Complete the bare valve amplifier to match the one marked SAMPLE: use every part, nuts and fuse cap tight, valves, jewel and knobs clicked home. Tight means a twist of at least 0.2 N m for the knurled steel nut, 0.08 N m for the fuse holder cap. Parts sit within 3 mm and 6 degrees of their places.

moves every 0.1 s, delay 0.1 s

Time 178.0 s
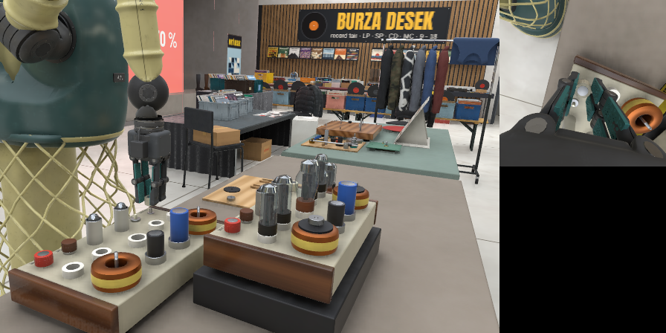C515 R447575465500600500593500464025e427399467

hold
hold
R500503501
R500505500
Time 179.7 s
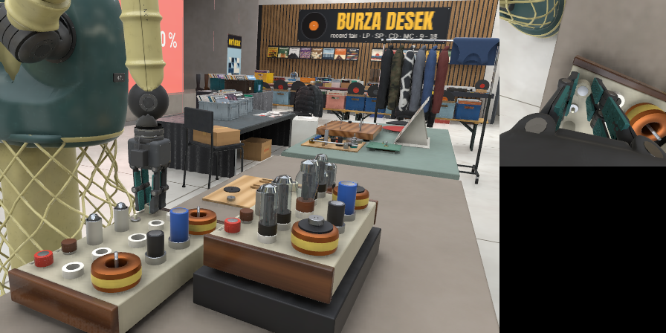C515 R447580465500600500593500464025e432403468

hold
R500503500
R500502500
R500500500
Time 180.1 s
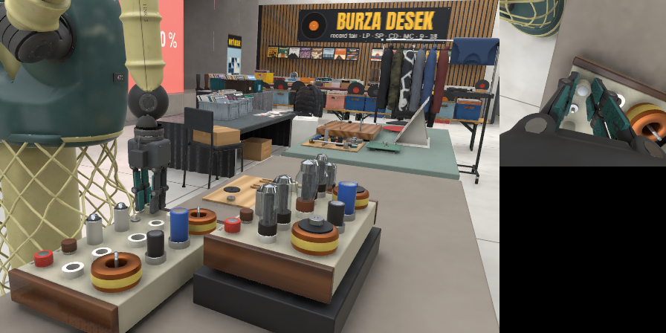C515 R447580465500600500593500464025e432403468

R500499501
hold
hold
R500499501500500500515
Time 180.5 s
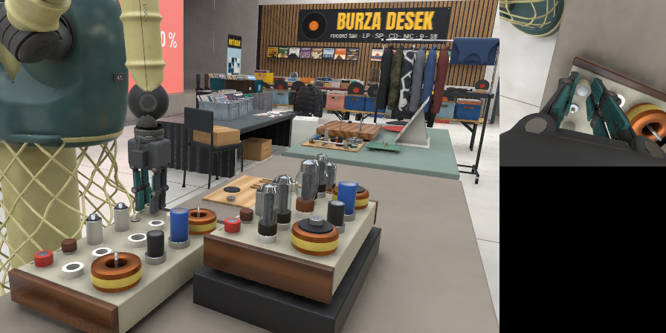C515 R447580465500600500593500464025e432403468

R500499500500500500514
hold
hold
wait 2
R500493501
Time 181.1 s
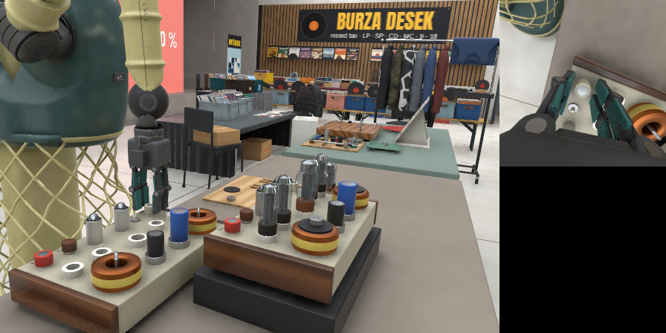C515 R447580465500600500593500464039e432403468

R501486503500500500505
R503480508
R505478514500501500500
R511480524500503500500
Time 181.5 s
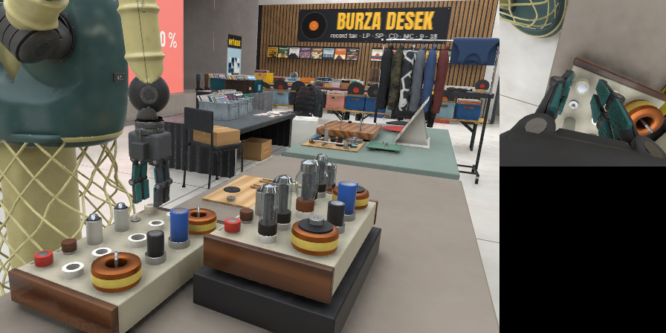C515 R447575466500600500593500464044e427399468

R515485535500504500506
R519494544500504500500
R523501548500504500504
R524506550500505500500
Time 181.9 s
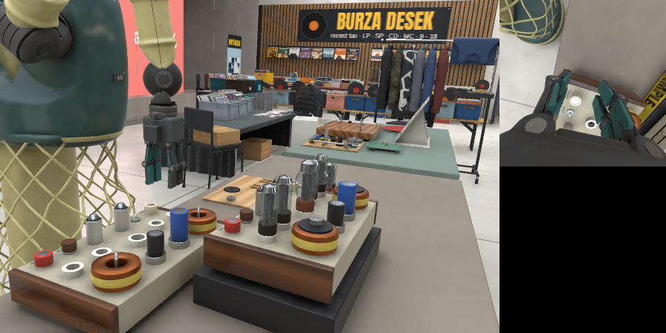C515 R453569480500600500591500460050e429393480

R523508550500505500505
R522508550501505500500
R522507551501505500505
R522507550501505500500
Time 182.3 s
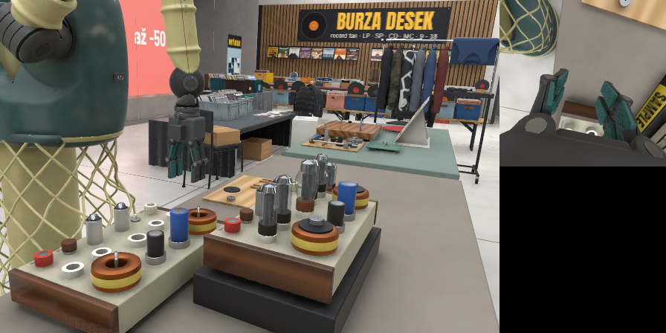C515 R464572501500600499588500453060e441396499

R523507550501505500504
R523507550501505499500
R522507550500504499500
R522507549500504500500
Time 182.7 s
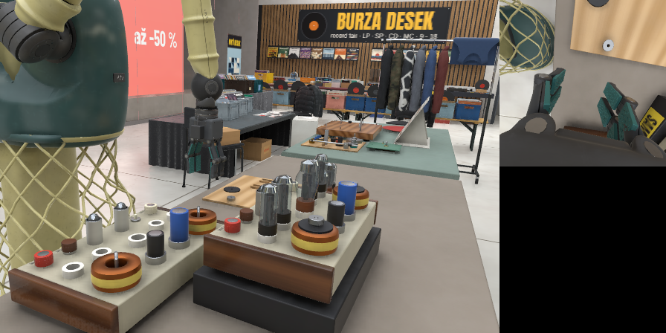C515 R474575522500600500584500446069e448400516

R523507549501505500500
R522508548501505499500
R520509545501504499504
R517512538500504500500
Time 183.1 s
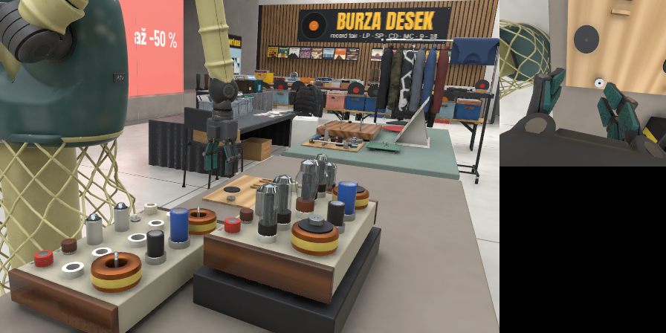C515 R484578543500600500580500441069e453405532

R514515531500503500497
R510517522501502500500
R506517515e511516506
R503514508501501499500e509513501
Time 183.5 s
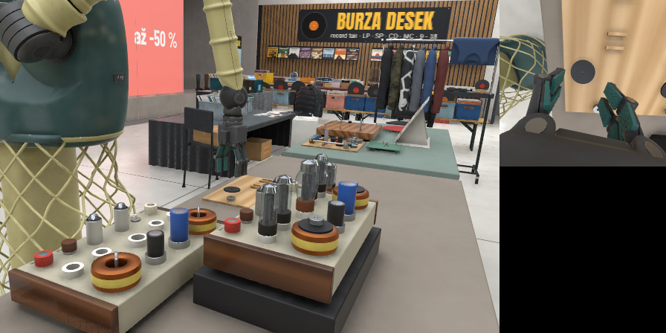C515 R491584557499600499578500437070e458412542

R502510504e506509500
R501505501e503505499
R500502500e501502500
hold
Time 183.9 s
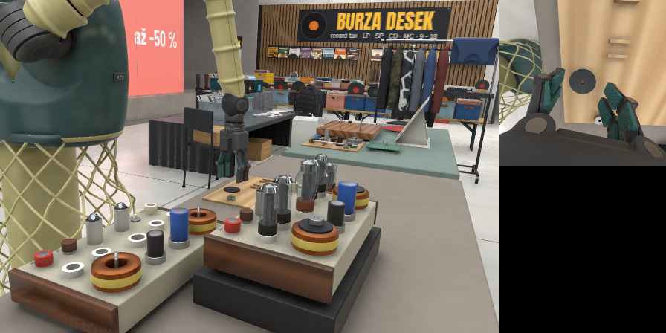C515 R492589559500600500577500436070e461416543

hold
hold
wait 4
R500504499
R499509499
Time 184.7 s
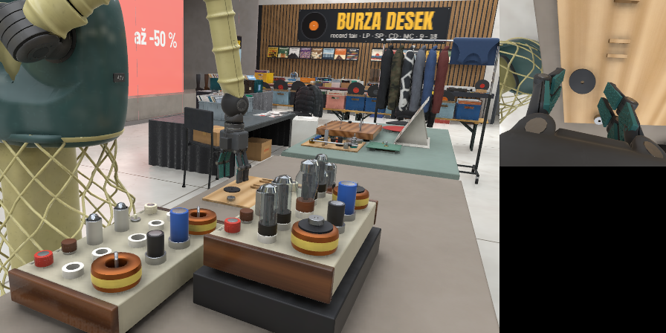C515 R492589559500600500577500436070e461416543

R499512500
R499513500
R499511500
R500508500
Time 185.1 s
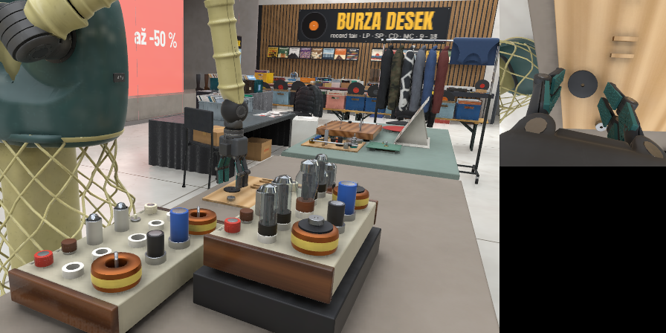C515 R491594559500600500577500436070e463420544

hold
hold
hold
R499503501
R500505501499500500500e503505500
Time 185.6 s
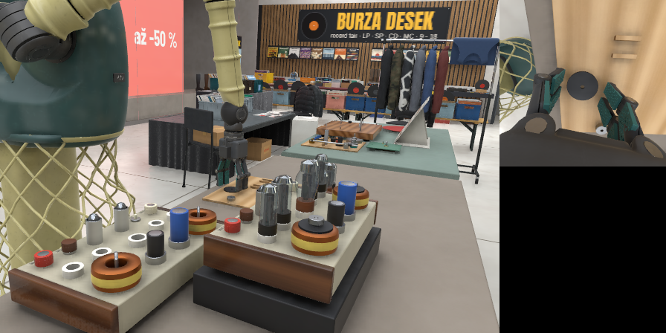C515 R492596559500600500577500436070e464422545

R500505501
R500503500
hold
hold
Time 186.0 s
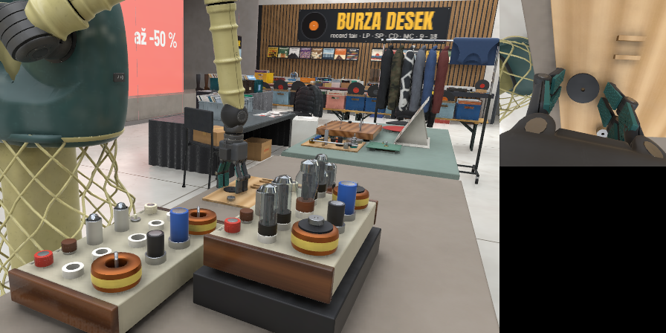C515 R492598559500600499577500436070e465424545

R500500500500500500460
R500500500500500500460
R500500500500500500460
R501500499500500500460
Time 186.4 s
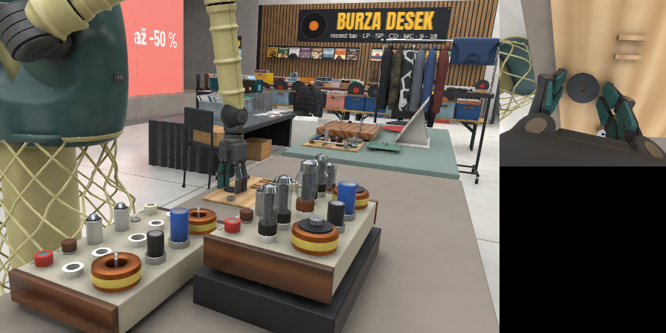C515 R491598559500600500577500436056e465424545

R500501500500500500490
R500501500500500500490
R500501500500500500490
hold
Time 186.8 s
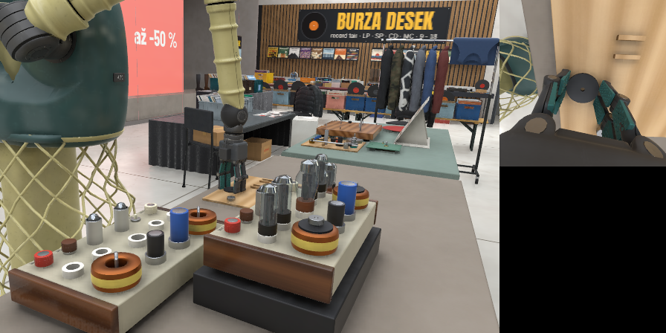C515 R492598559500600500577500436053e465424544

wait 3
R500495500
R499488500
R499480498
R499475494500501500500
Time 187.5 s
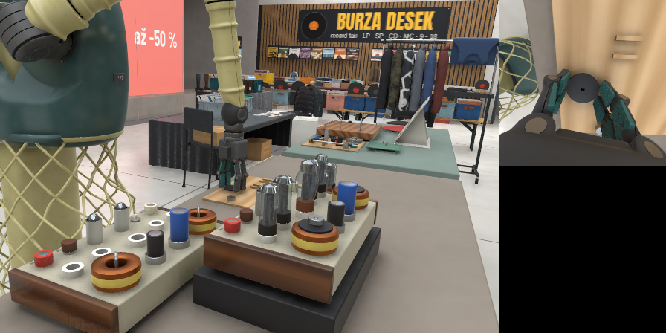C515 R492595559500600500577500436053e464421544

R499471484
R497471475500502500500
R496473464500503500500
R495477456500503501500
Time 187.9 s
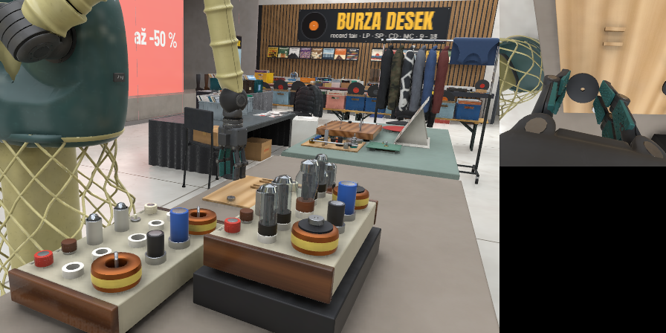C515 R491584553501600500576499435053e458411536

R495482451500503501500
R495486449500503500500
R495488449500504500500
R495488449499504500500
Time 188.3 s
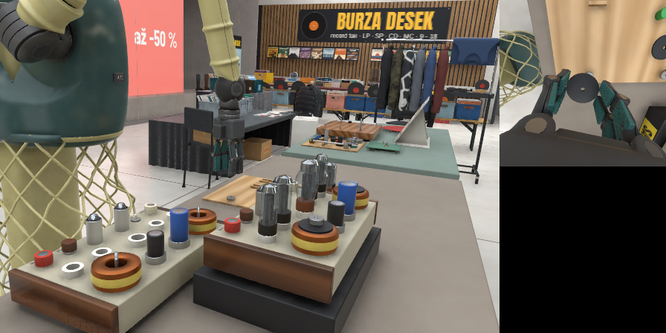C515 R488575532500600500573500432053e452404518

R495488449499504500500
R495488449499504500500
R495488450500503501500
R495488450500503501500
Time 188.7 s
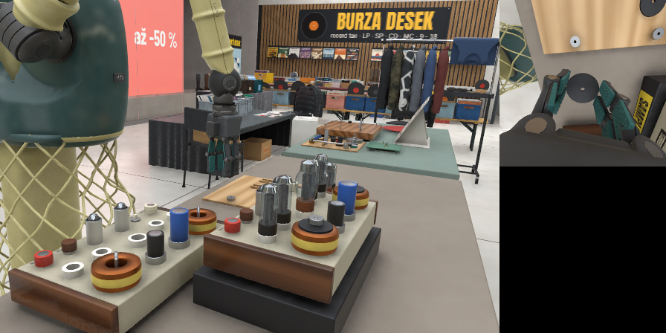C515 R485570510500600500569500427053e445400500

R495487449499504500500
R494486448499504500500e475494461
R494486449499504500500e473495459
R495487449500504500500e473497462
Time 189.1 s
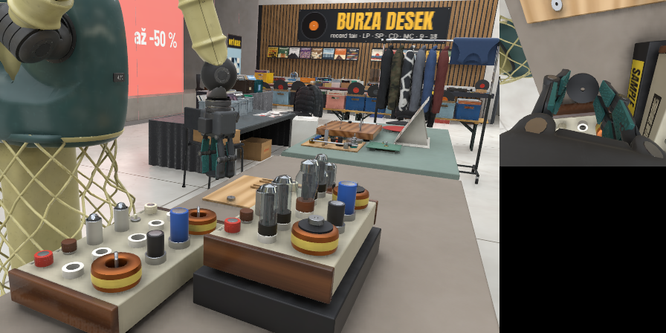C515 R482565488500600500565500424053e434397481

R494488450500503500500e474498467
R494488452499503500500e474499469
R495490456499503500500
R496493459499503500500
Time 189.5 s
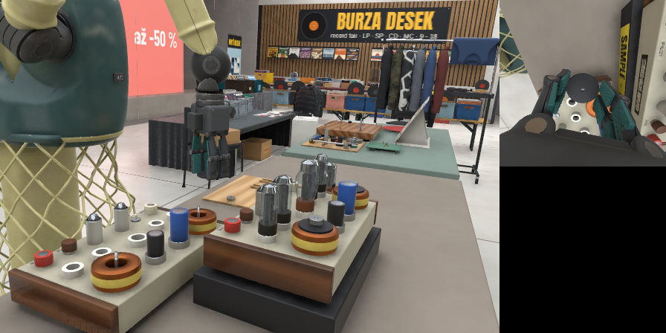C515 R479559466500600501561500421053e422396465

R497500463499503500500
R497506467499503500500
R497513475
R498516483500501500500
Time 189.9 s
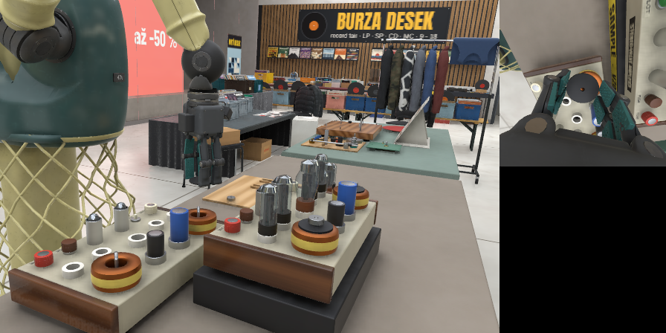C515 R477559450500600500557500418053e415399456

R499516491
R500514496
R500510499
R500507500
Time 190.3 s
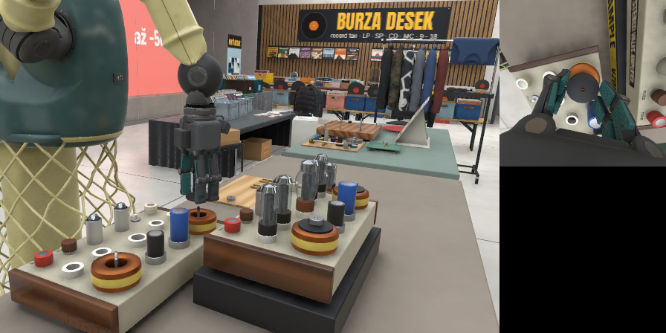C515 R477566445500600500556500417053e417404452

hold
R500501501
hold
hold
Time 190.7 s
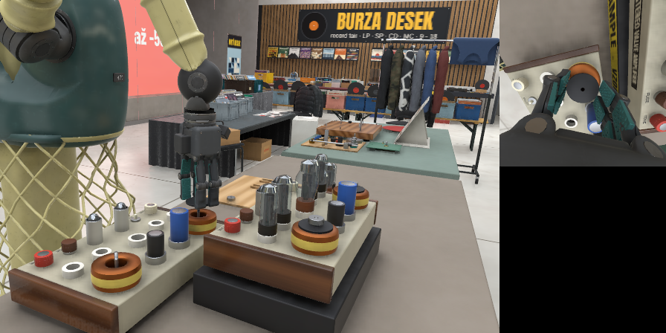C515 R477568445500600500556500417053e419405451

hold
hold
R499502500
R499505500
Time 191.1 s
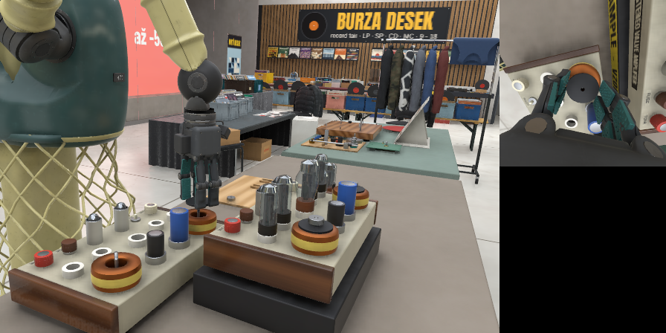C515 R476568445500600500556500417053e419405452

R499506501
R500505501
R500503501
hold
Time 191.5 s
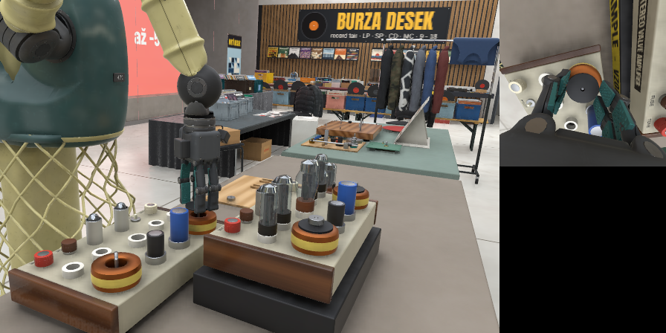C515 R476571445500600500556500417053e420406451

R499500500
hold
hold
hold
R500503501
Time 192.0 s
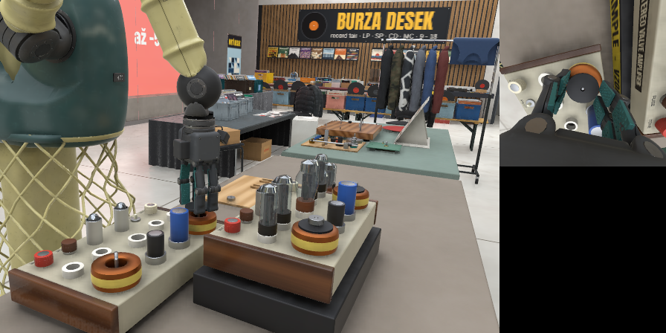C515 R476571445500600500556500417053e420407451

R501507501
R501508500
R500507500
hold
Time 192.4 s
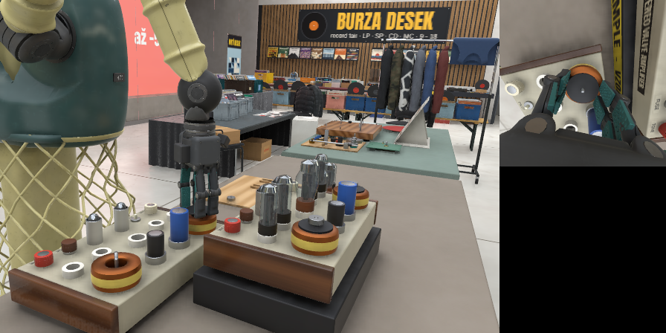C515 R476573445500600500556500417053e422408451

hold
hold
hold
R500500500500500500516
